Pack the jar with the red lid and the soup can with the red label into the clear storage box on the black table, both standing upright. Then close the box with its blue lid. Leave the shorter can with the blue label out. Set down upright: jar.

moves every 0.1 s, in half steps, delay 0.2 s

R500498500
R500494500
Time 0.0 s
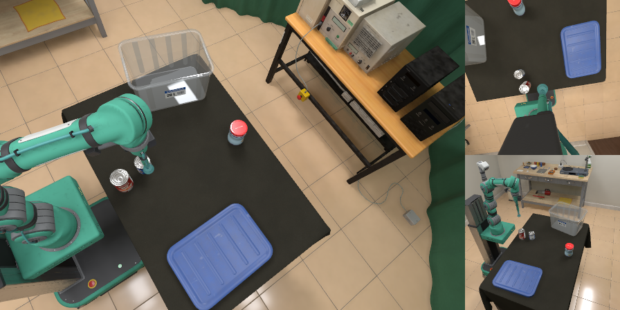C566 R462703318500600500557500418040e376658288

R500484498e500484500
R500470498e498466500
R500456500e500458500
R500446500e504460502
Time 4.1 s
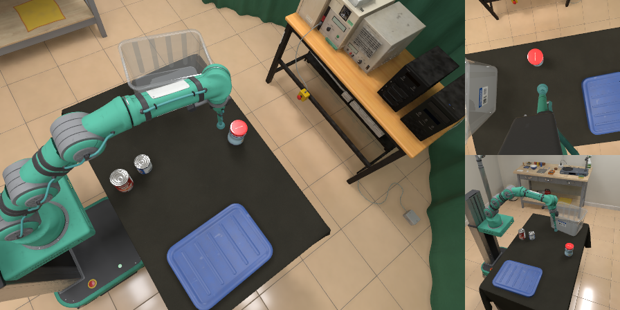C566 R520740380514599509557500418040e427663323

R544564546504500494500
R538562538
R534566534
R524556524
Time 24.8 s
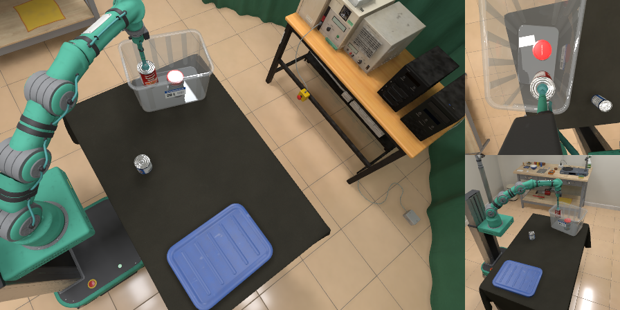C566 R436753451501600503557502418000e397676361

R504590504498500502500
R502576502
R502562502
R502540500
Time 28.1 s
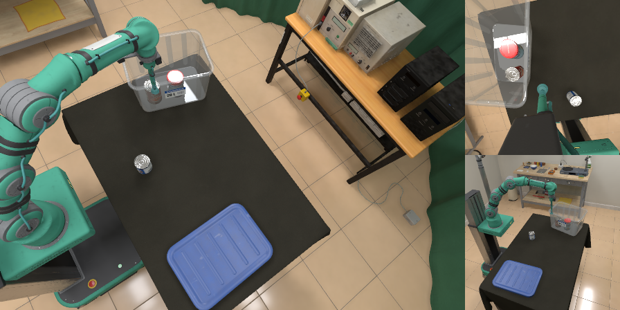C566 R451745414500600501557501418040e398653335

R536518400
R536518398
R536516398
R536518400
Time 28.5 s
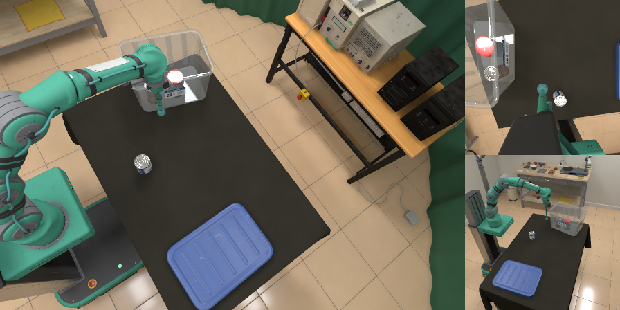C566 R460750392499600501557501418040e398647323

R536516400
R536516398
R536516398
R538518400
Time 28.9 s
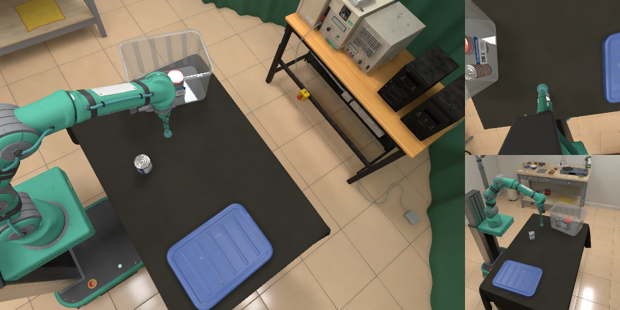C566 R468754370499600501557501418040e399644312

R536516400
R536516400
R536516400
R536516400
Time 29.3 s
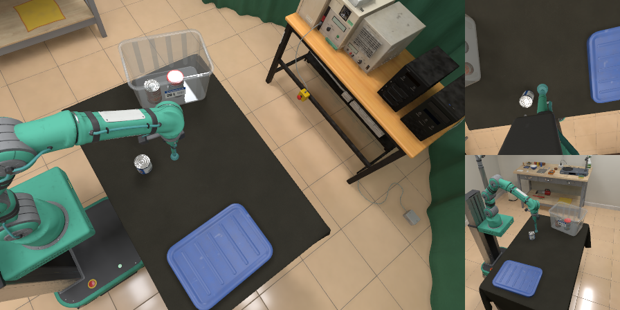C566 R476758348499600501557501418040e400642304

R536516400
R536516400
R536518400
R536516400
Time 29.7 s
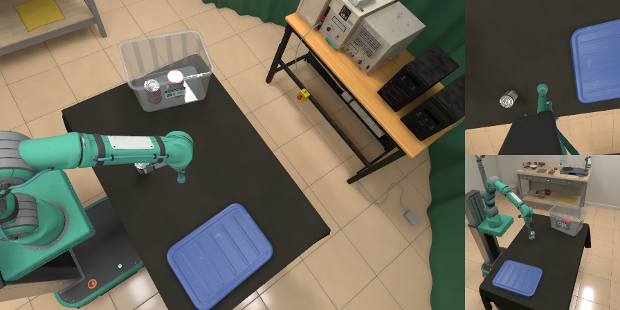C566 R485762326499600501557501418040e403643297

R536516400
R536518400
R538518400
R536520400
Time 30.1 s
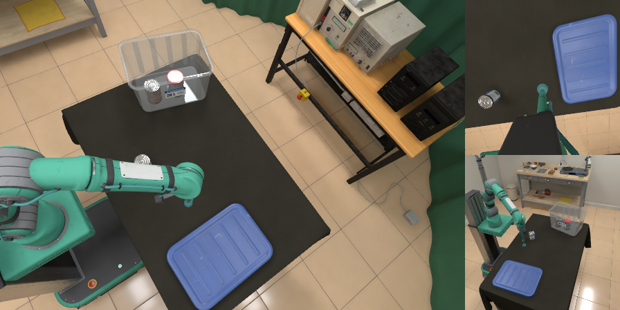C566 R493766304499600501557501418040e409645290

R536522402
R536522402
R536524402
R534528402
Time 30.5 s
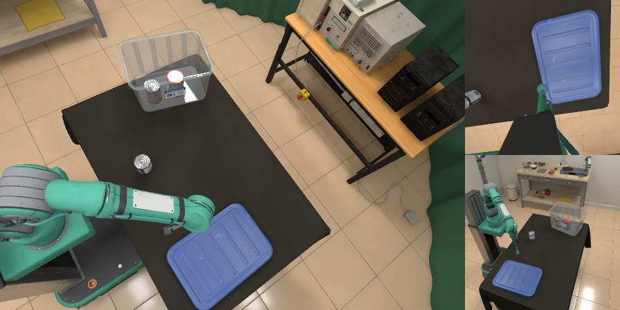C566 R501771282499600501557501418040e417649283

R534532404
R534538408
R532544412
R526552424
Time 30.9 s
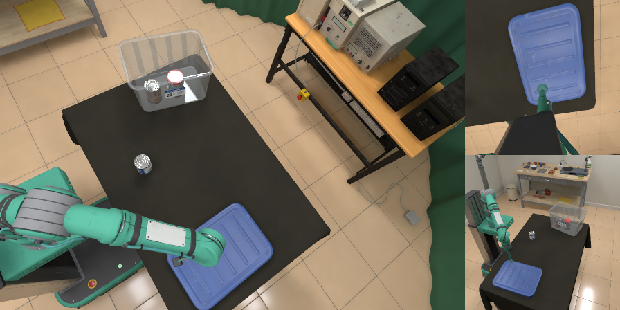C566 R509777260499600501557501418040e426656273

R522556442
R512550466
R504536486
R500516496
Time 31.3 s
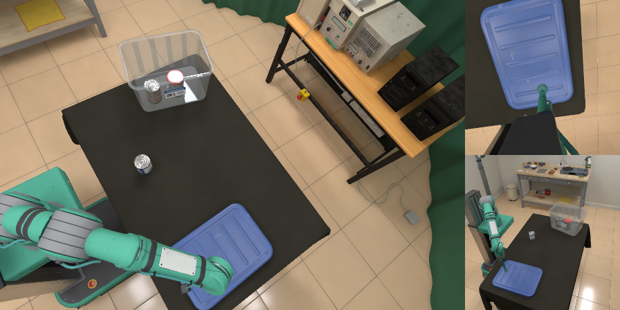C566 R516789244499600501557501418040e434666265

hold
R498498500
hold
hold
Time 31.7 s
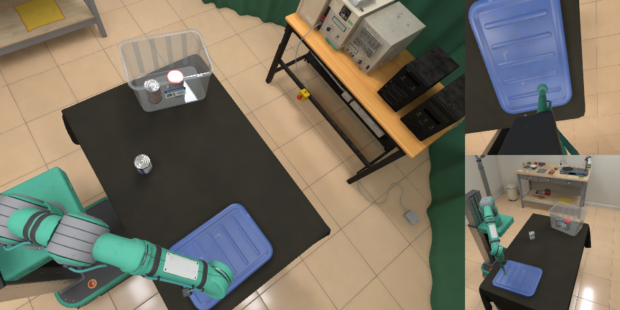C566 R516794242499600500557501418040e436669264

hold
R498496502
R496496502
hold
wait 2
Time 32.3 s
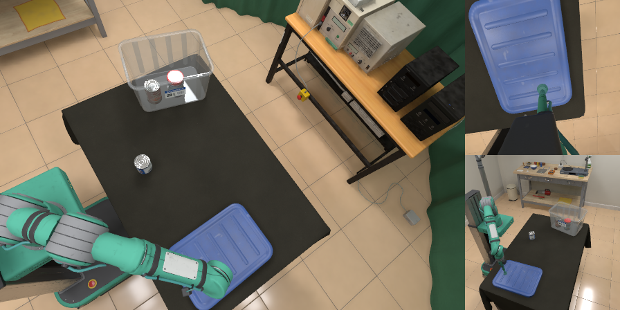C566 R516794242500600500557500418040e436669264

R500514500
R498530500
R498548500
R498554500500500498460
R498550502
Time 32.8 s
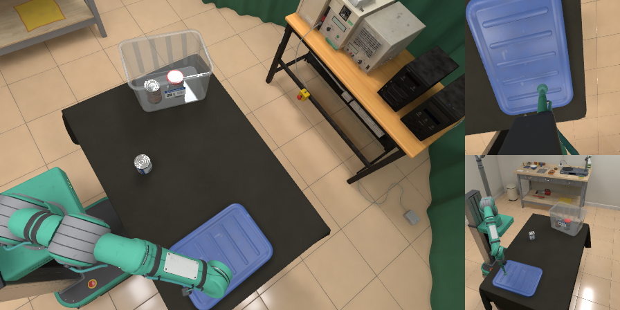C566 R516797242499600500557501418040e437671263

R500536500
R500526500
R498520500500500500500
R498508500
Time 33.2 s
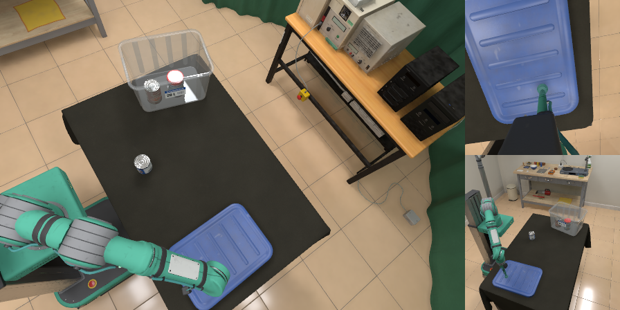C566 R516808242500600500557500418000e440676263

hold
hold
hold
R498492502
R498478506
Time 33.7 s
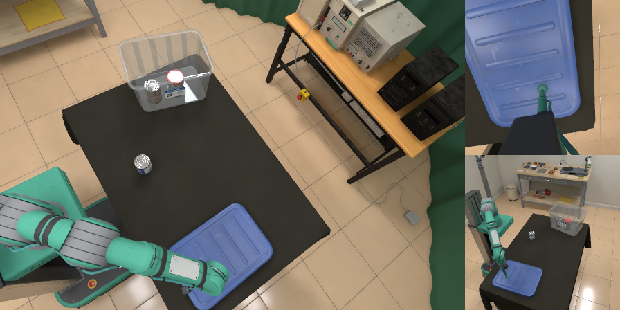C566 R516810242500600500557500418000e441677262

R498458516
R492446528
R482436548
R476432566
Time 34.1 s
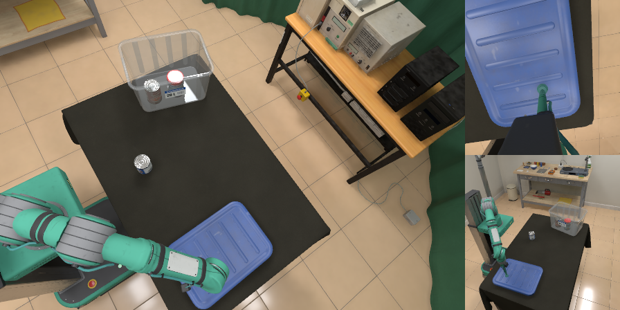C566 R515805244500600499557500418000e439674264

R474436578
R470442584504502502500
R468448588504504502500
R468450590504504500500
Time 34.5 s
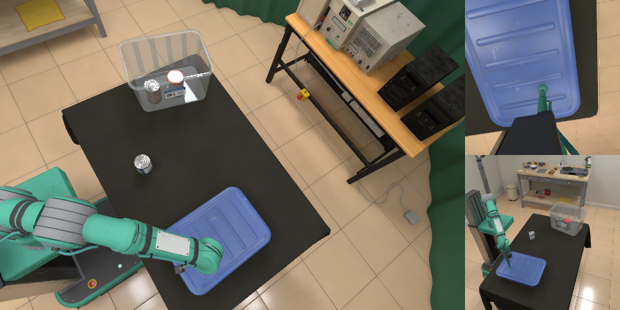C566 R509791259500600499557499418000e431663272

R468454590504504500500
R468456590
R468456592504504500500
R468456594504504500500
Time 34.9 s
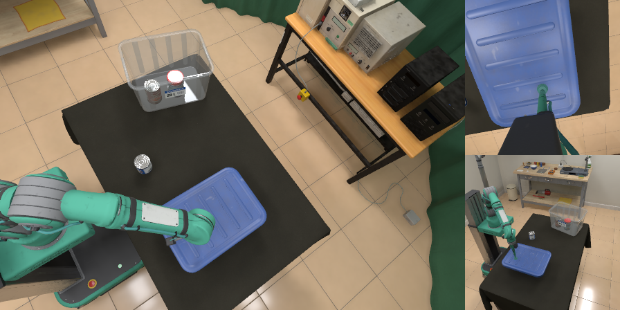C566 R501780279500600500554500416000e421653281

R466458592504504502500
R468458592504504502500
R468456592504504500500
R468456592504504500500
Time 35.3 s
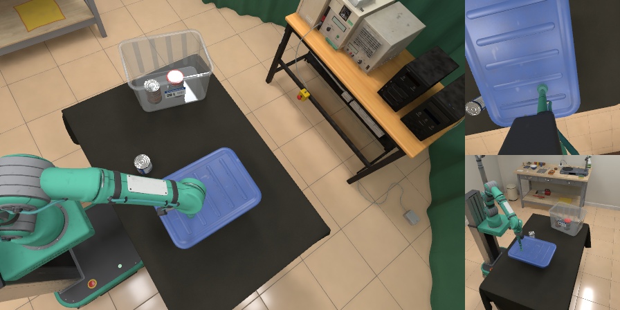C566 R494771299500600500551500414000e412647289

R468456590504504500500
R468456590504504500500
R468454592506504500500
R468454592506504500500
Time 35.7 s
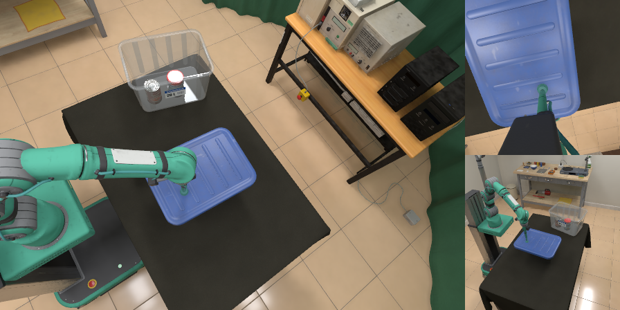C566 R486762320500600501548500412000e404643295

R470454592504504500500
R468456592504504500500
R468458592
R468458592504504500500
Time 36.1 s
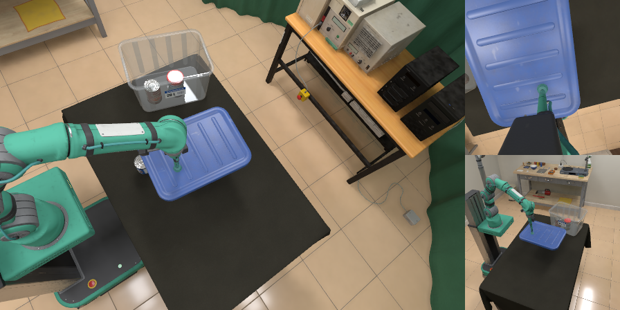C566 R479752340500600502545501411000e398641299

R468460594504504500500
R466462594504504500500
R466466594504504500500
R466470596504504500500
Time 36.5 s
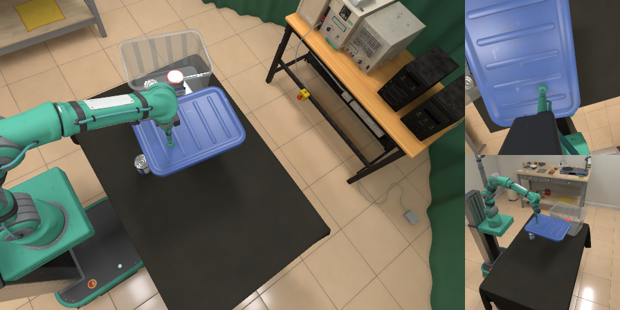C566 R471743361500600502542502409000e395640305

R466474598
R466480598504502500500
R466482600506504498500
R466484600506504498500
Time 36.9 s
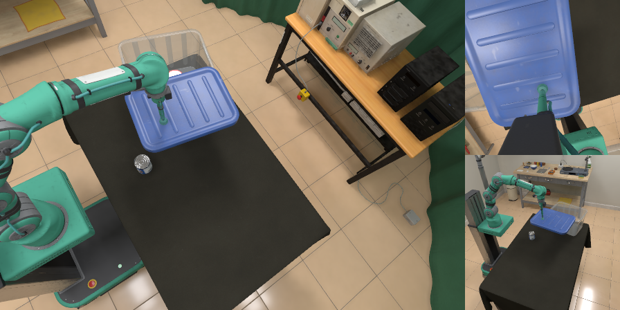C566 R463738382500600503540502408000e395641313

R464488600504504500500
R466492600504504500500
R466494600504504500500
R464496600504504498500
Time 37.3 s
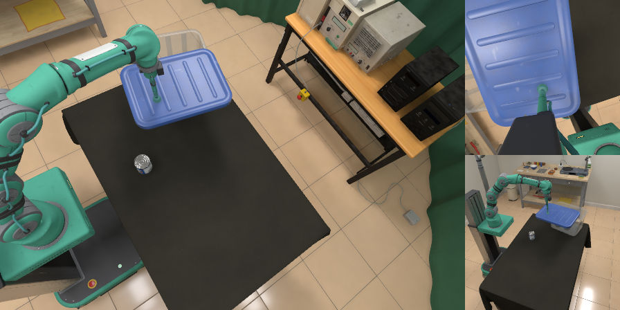C566 R454735404500600504536503407000e396645324

R464500600504504498500
R464504600
R466508600504502500500
R468510598
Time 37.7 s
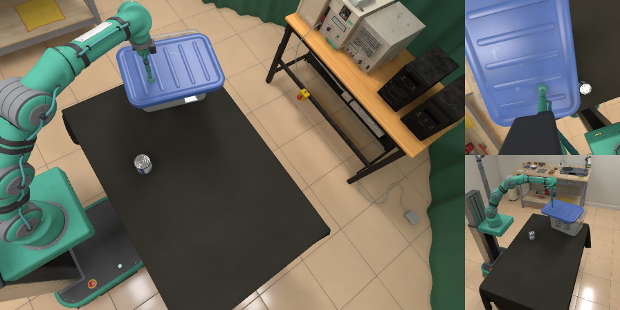C566 R446735426501600504533504406000e396653338

R472512586
R476512570
R482510552504500498500
R490506534
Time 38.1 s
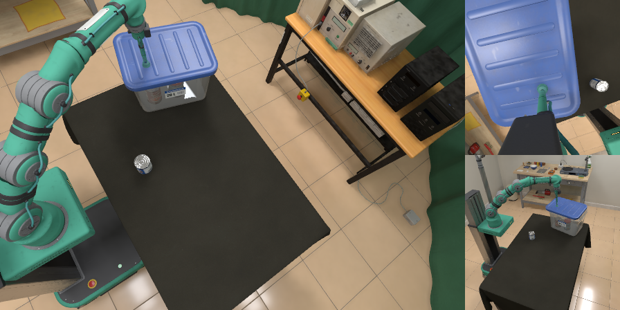C566 R438738445501600505532504405000e397667354

R496500518
hold
hold
hold
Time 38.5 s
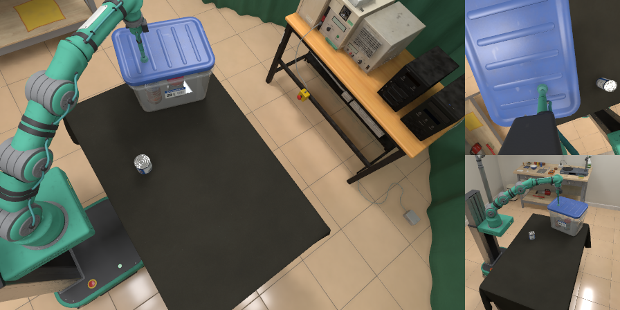C566 R436739452501600505532505405000e397675360

hold
R502498500502500498500
R502508502
R502524502504500496500
R504534502504500496500
